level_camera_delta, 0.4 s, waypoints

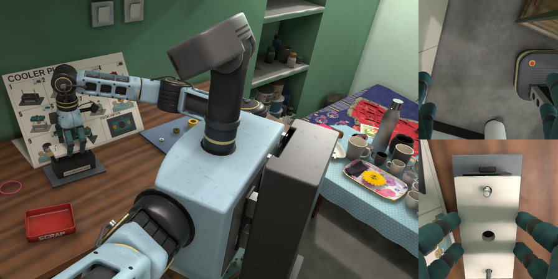R -347 709 985, 0 100 0, 59 0 -81, 53, tips 19 -34 131, 19 34 131, -19 35 131, -19 -34 131. L -400 590 313, 0 100 0, 44 0 90, 112, tips 19 66 131, 19 -66 131, -19 -66 131, -19 66 131. Base. Camera 811, 6 55 84, 99 -11 0

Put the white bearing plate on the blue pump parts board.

R499487500500500500485t500512498i500481496m500481496r500518496 L500500500 B500500500
